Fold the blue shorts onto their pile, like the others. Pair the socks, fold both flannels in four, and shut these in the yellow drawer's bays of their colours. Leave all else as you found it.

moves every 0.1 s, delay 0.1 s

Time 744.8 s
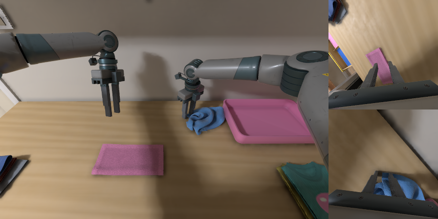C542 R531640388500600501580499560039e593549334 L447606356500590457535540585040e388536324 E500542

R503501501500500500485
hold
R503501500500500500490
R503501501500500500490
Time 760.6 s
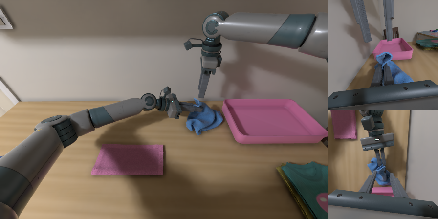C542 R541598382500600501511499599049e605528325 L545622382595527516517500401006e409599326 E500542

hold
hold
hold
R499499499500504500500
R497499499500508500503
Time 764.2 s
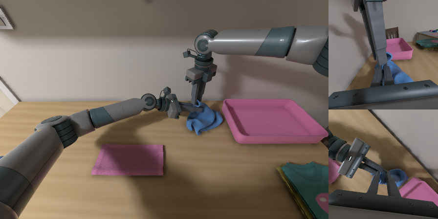C542 R537612382500600499582500557023e601531327 L545622382595527516517500401006e409599326 E500542

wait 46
R500499499500500500490
R500499499500500500490
R500499499500500500496
hold
hold
hold
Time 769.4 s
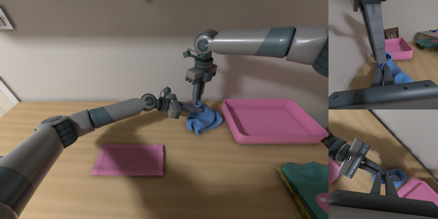C542 R537612382500600499582500557013e601531327 L545622382595527516517500401006e409599326 E500542

R500499499500500500496
hold
R500499499501500500495
hold
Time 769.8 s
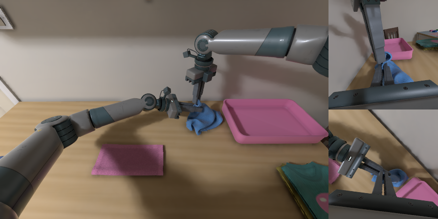C542 R537612382500600499582500557003e602531327 L545622382595527516517500401006e409599326 E500542

hold
hold
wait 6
L500499499500500500513
hold
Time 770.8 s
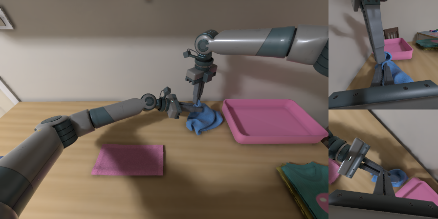C542 R537612382500600500582500557003e602531327 L545622382595527516517500401009e409599326 E500542

hold
hold
hold
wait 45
L500499498500500500518
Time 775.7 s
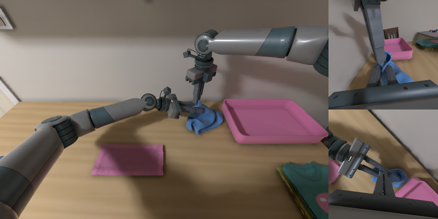C542 R537612382500600500582500557003e602531327 L545622382595527516517500401019e410599326 E500542

hold
hold
L499498499
L499498499501500500519
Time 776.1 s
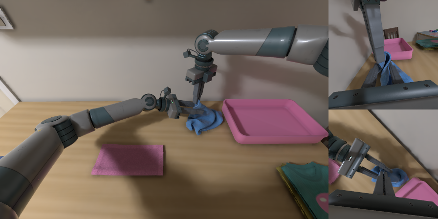C542 R537612382500600500582500557003e602531327 L545622382595527516517500401051e409599326 E500542

hold
L500499499
hold
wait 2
L494497498
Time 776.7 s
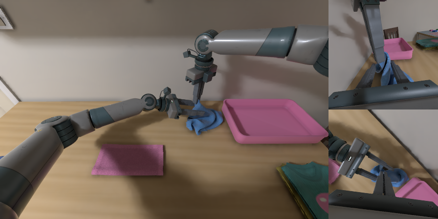C542 R537612382500600500582500557003e602531327 L545622382595527516517500401056e409599326 E500542

L486495497499499500504
R499497499 L477492495e480495495
R499496499 L471489494e474494493
R500494499 L467488493e472495491
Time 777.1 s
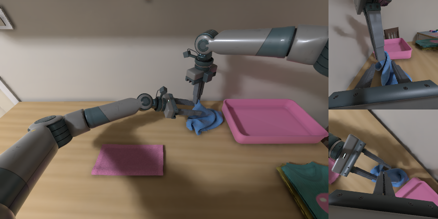C542 R537611382500600500582500557003e602531327 L539620381595528517518499402060e403597324 E500542

R500494499 L466488493e472497489
R500492499502502501500 L466487492500501500500e473497488
R499491499504504502500 L467487490500502501503
R500488498506506503500 L467487489500503502500
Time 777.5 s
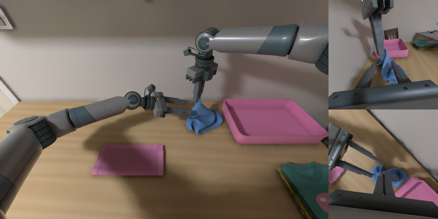C542 R537609382499600502583499556003e603530326 L527616379595528517517499402062e392595320 E500542

R501485496507507504500 L468486489500503502496
R501482495508507505500e516489488 L469486489500503502500
R501480494508507505500 L469485488500503502500
R501479493508508505500 L469485487500504503500
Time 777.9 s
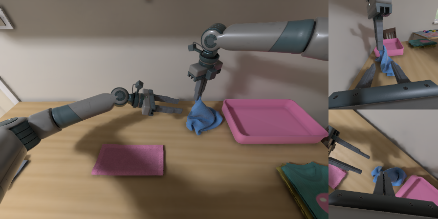C542 R537602381494599513588499547003e609525322 L514611375594531513514500401058e383591316 E500542

R501479491508508505500 L469485487e478488489
R501479491508508505500 L471486488499503502500
R501480491508508504500 L472487489499503502500
R501480493509508504500 L473488489500503502500
